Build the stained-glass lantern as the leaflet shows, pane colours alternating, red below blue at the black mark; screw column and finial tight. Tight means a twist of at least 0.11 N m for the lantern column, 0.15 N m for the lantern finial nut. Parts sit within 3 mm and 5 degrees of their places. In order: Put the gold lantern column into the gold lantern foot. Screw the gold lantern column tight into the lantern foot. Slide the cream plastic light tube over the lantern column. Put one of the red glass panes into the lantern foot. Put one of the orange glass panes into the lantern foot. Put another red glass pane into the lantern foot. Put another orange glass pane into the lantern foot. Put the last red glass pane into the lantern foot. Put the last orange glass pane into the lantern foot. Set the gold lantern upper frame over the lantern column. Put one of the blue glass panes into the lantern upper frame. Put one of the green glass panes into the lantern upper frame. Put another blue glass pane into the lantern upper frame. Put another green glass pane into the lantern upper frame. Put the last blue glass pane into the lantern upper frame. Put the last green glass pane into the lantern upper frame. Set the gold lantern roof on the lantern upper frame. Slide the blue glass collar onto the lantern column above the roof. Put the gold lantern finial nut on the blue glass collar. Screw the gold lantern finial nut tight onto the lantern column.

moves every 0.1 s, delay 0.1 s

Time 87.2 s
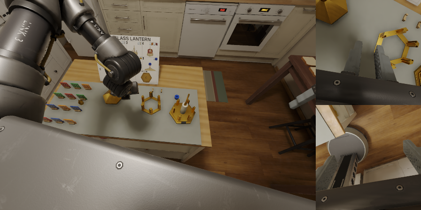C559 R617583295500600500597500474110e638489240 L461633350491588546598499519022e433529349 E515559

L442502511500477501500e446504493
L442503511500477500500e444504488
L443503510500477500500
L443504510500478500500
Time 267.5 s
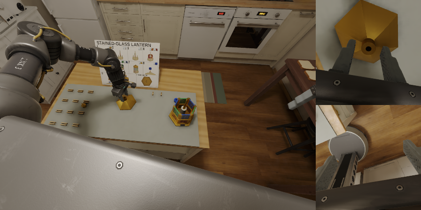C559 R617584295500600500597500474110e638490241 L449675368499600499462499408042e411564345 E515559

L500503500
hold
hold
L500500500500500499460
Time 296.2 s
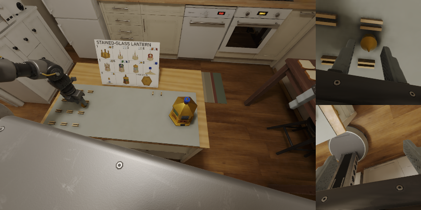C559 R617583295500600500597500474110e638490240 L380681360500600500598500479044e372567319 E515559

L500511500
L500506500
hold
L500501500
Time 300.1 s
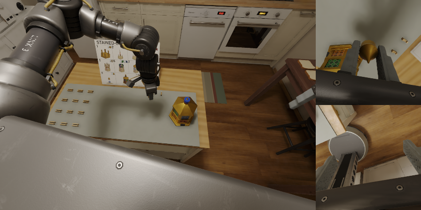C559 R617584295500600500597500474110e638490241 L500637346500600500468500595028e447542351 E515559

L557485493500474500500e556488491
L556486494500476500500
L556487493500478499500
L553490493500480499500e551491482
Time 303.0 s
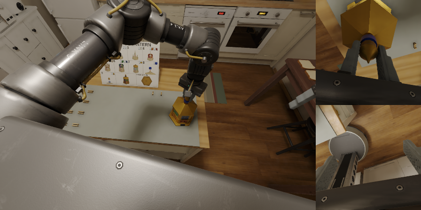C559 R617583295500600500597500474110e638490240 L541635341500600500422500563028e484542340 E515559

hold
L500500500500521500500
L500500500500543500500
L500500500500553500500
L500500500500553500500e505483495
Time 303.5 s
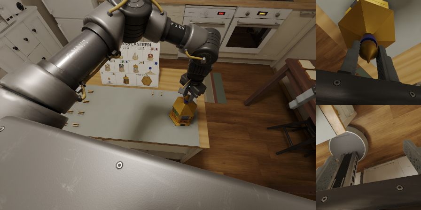C559 R617583295500600500597500474110e638490241 L541635341500600500459500591028e485539340 E515559

L500500500500554500500
L500500500501554500500
L500500500501554500500
L500500500500553500500e504495497
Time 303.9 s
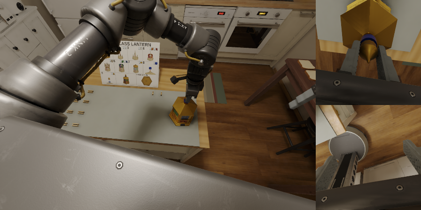C559 R617583295500600500597500474110e638490241 L541636341500600500535500594028e487533337 E515559

L500500500501554500500e500500500
L500500500501554500500e500501500
L500500500500555500500e500500500
L500500500500554500500e500500500
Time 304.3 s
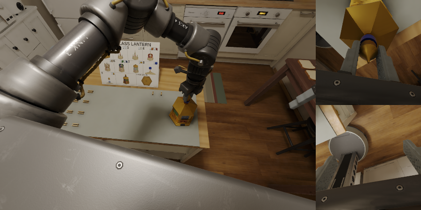C559 R617583295500600500597500474110e638490240 L541636341500600500594500533028e488533337 E515559

L500500500501554500500e500499500
L500500500501554500500e500500500
L500500500500554500500e500500500
L500500500500554500500e500500500
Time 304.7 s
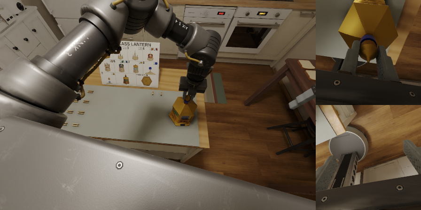C559 R617583295500600500597500474110e638490240 L541636341500600500591500458028e488533337 E515559

L500500500500554500500e500500500
L500500500500554500500e501499499
L500500500500554500500e500500500
L500500500500555500500e499502501
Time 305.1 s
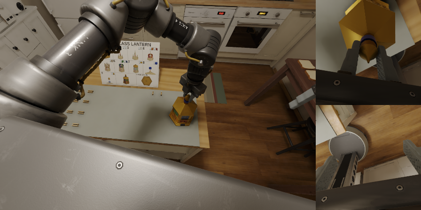C559 R617583295500600500597500474110e638490240 L541635341500600500545500410028e488532337 E515559

L500500500500554500500e501501500
L500500500500554500500e500500500
L500500500500554500500e500500500
L500500500500554500500e500501500
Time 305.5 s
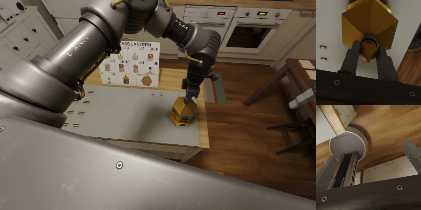C559 R617583295500600500597500474110e638490240 L541636341500600500469500405028e488533337 E515559

L500500500501554500500e500500500
L500500500501555500500e502500499
L500500500500554500500e501501500
L500500500500550500500
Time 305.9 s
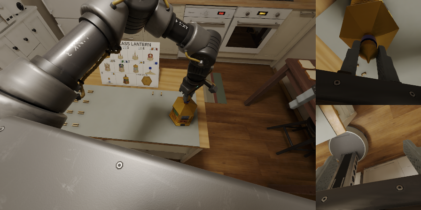C559 R617583295500600500597500474110e638490240 L541636341500600500411500454028e488533337 E515559

L500500500500532500500
L500500500500513500500
hold
hold
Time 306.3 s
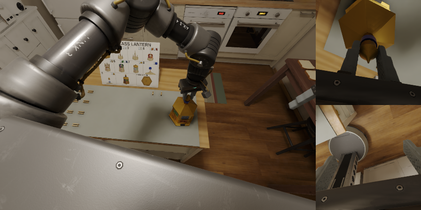C559 R617584295500600500597500474110e638490241 L541636341500600500402500481028e489532336 E515559

L500500500500478500515
L500500500500455500509
L500500500500444500500
L499500499500444500500
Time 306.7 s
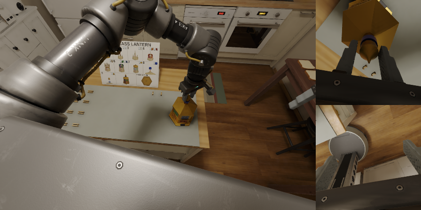C559 R617584295500600500597500474110e638490240 L541636341500600500430500429037e487536338 E515559

L499500500500444500500
L499500500500444500500
L500500500500444500500
L500500500500444500500e499510501
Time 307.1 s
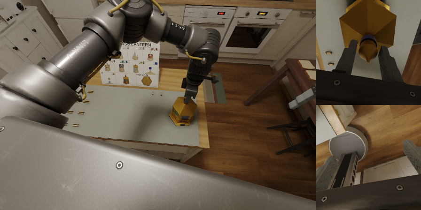C559 R617584295500600500597500474110e638490240 L541636341500600500493500400037e485542340 E515559

L500500500500444500500e500505500
L500500500500444500500e500502500
L500500500500444500500e499502501
L500500500500444500500e500498500
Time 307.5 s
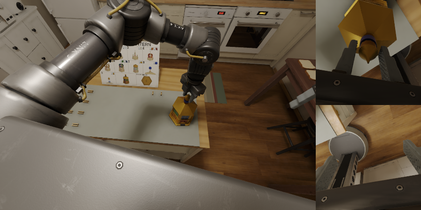C559 R617583295500600500597500474110e638490240 L541636341500600500567500426037e484543341 E515559

L499500500500444500500e500499500
L500500499500444500500e500499500
L500500499500444500500e500502500
L500500500500444500500e500502500
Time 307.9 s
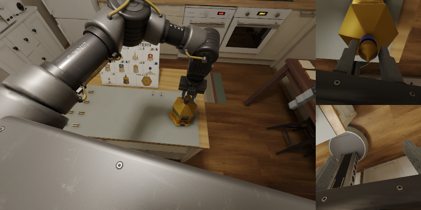C559 R617584295500600500597500474110e638490240 L541636341500600500600500496037e484543341 E515559

L500499500500443500500e500499500
L499500500500443500500e500500500
L499500500500444500500e500501500
L500500500500444500500e499501501
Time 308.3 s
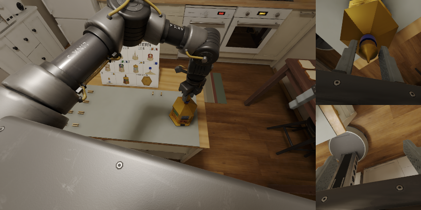C559 R617583295500600500597500474110e638490240 L541636341500600500571500570037e484543341 E515559

L500500500500444500500e500498500
L500500500500443500500e500499500
L500500500500443500500e500498500
L500499499500444500500e499501501
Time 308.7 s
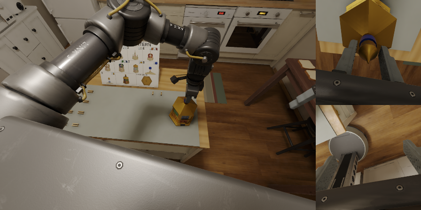C559 R617583295500600500597500474110e638489240 L541635341500600501498499600037e484543340 E515559

L500500499500444500500e499500501
L500500500499450500463
L500500501500488500500
L499500500500528500500e501492499
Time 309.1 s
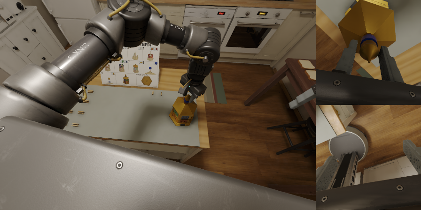C559 R617583295500600500597500474110e638490240 L541636341500600500445500584029e484544341 E515559

L500500500500550500500
L500500500500554500500
L500500500500554500500e505483495
L500500500500554500500
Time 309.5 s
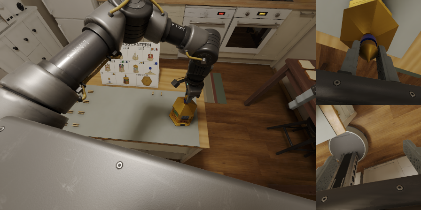C559 R617584295500600500597500474110e638490241 L541636341500600500515500599028e486538339 E515559

L500500500500554500500
L500500500500554500500
L500500500500554500500e503493497
L500500500500554500500
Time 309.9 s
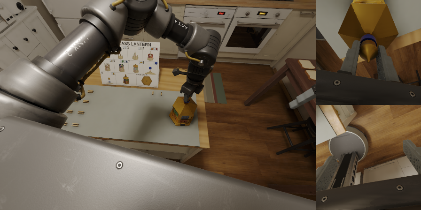C559 R617583295500600500597500474110e638489240 L541636341500600500586500552028e488533337 E515559

L500500500500554500500e500499500
L500500500501554500500e499501501
L500500500500554500500
L500500500500554500500e500500500
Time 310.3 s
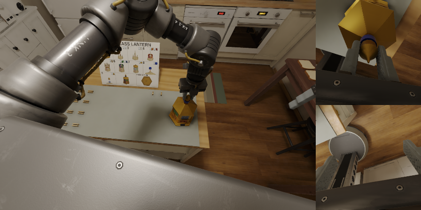C559 R617584295500600500597500474110e638490240 L541636341500600500599500487028e488533337 E515559

L500500500500555500500
L500500500500554500500e498501501
L500500500500554500500e497503502
L500500500500554500500e498504502
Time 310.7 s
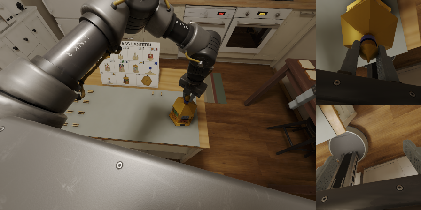C559 R617583295500600500597500474110e638490240 L541636341500600500562500421028e488533337 E515559

L500500500500554500500e500500500
L500500500500554500500e500500500
L500500500500555500500
L500500500500555500500e500500500
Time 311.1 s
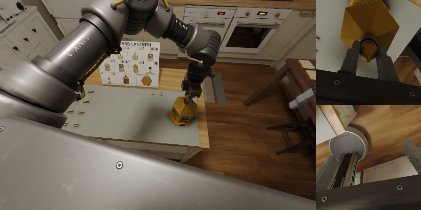C559 R617583295500600500597500474110e638490240 L541636341500600500489500401028e488533337 E515559

L500500500500554500500e500500500
L500500500500554500500e498500501
L500500500500555500500e500500500
L500500500500554500500e500500500
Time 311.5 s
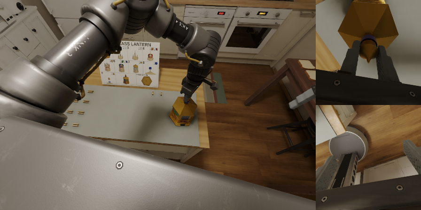C559 R617583295500600500597500474110e638490240 L541636341500600500417500445028e488533337 E515559

L500500500500554500500
L500500500500550500500
L500500500500533500500
hold
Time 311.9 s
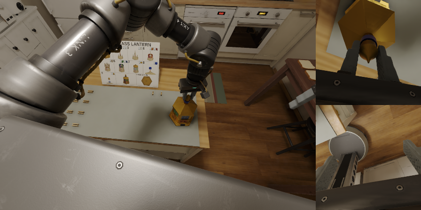C559 R617583295500600500597500474110e638490241 L541636341500600500400500499028e490530336 E515559

L500500500500502500500
hold
hold
L500500499500477500514
L500500499500454500509
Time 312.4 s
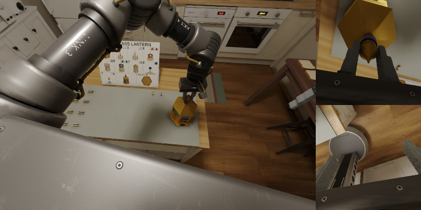C559 R617583295500600500597500474110e638490240 L541636341500600500401500489032e489531336 E515559

L500500500500443500500
L499500501500442500500
L499500500500443500500
L500500500500442500500
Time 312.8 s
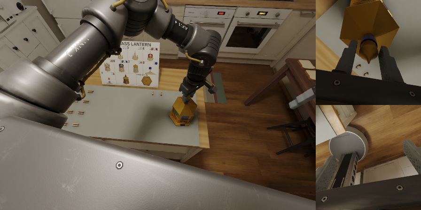C559 R617583295500600500597500474110e638490240 L541636341500600500433500426037e486537339 E515559

L500500500500442500500
L500500499500442500500
L500500500500443500500
L499500500500442500500e497505502
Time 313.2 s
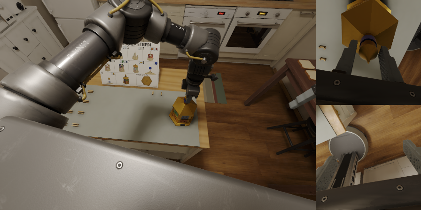C559 R617583295500600500597500474110e638490240 L541636341500600500509500400037e484543341 E515559

L499500500500442500500e501500499
L500499500500442500500e500498500
L501500499500442500500e502499499
L500500500500442500500e500499500
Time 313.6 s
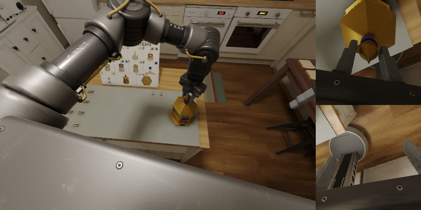C559 R617584295500600500597500474110e638489241 L541636341500600500580499440037e484543341 E515559

L500500500500442500500e501498499
L499499500500442500500e501500499
L499500500500442500500e500500500
L499500500500443500500e500503500
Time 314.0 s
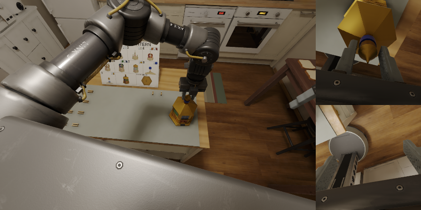C559 R617583295500600500597500474110e638489240 L541636341500600500598500519037e484543341 E515559

L500500500500443500500e499501501
L500500500500442500500e500498500
L500500500500442500500e500499500
L500500499500442500500e500500500
